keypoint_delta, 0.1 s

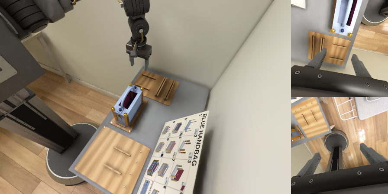R -399 279 3, 0 100 0, -53 0 -85, 110. L -22 471 530, 0 100 0, -90 0 43, 70. Camera 735, 2 82 57, 100 -2 0

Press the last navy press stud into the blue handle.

done
